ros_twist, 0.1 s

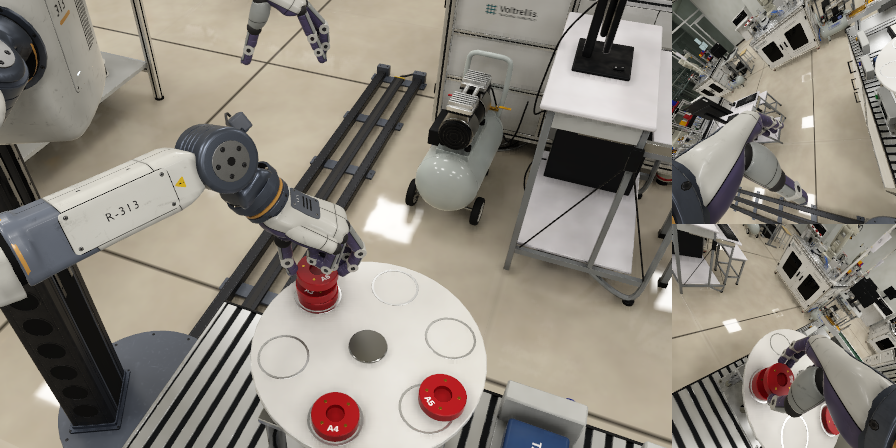R 474 -381 1162, 0 0 -100, 100 0 0, 49, tips 15 14 124, 24 77 125, 7 78 125, -10 43 56, -22 42 51. L 449 -52 1289, 0 0 -100, -100 0 0, 96, tips 15 12 123, 21 -106 124, 4 -106 125, -13 -107 122, -28 -104 102. Base. Camera 451 -916 1746, 6 72 -69, 100 -9 0

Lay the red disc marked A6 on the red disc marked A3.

right_twist: {linear: {x: 0.000, y: 0.000, z: -0.031}, angular: {x: 0.00, y: 0.00, z: 0.00}}
right_gripper: {position: 0.034}
right_thumb: {thumb_x: 0.000, thumb_y: 0.000, thumb_z: 0.000}
right_index: {index_x: 0.000, index_y: 0.000, index_z: 0.000}
right_middle: {middle_x: 0.000, middle_y: 0.000, middle_z: 0.000}
right_ring: {ring_x: 0.000, ring_y: 0.000, ring_z: 0.000}
right_little: {little_x: 0.000, little_y: 0.000, little_z: 0.000}
left_twist: {linear: {x: 0.000, y: 0.000, z: 0.000}, angular: {x: 0.00, y: 0.00, z: 0.00}}
left_gripper: {position: 0.096}
left_thumb: {thumb_x: 0.000, thumb_y: 0.000, thumb_z: 0.000}
left_index: {index_x: 0.000, index_y: 0.000, index_z: 0.000}
left_middle: {middle_x: 0.000, middle_y: 0.000, middle_z: 0.000}
left_ring: {ring_x: 0.000, ring_y: 0.000, ring_z: 0.000}
left_little: {little_x: 0.000, little_y: 0.000, little_z: 0.000}
cmd_vel: {linear: {x: 0.000, y: 0.000}, angular: {z: 0.00}}
